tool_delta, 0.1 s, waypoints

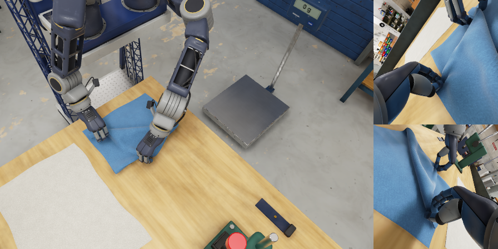R -244 836 500, 0 100 0, 67 0 -74, 21, tips 13 23 105, 17 56 106, 4 56 105, -11 56 103. L -80 845 424, 2 100 2, 66 -2 75, 0, tips 15 -39 100, 16 -51 105, 4 -47 104, -11 -46 102. Camera 1757, 5 84 54, 100 -6 0

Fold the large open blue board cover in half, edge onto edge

R500500499501500500501t500500500i500500500m500500500r500500500 L500502505499500500500t502481489i500520491m500507496r500502500
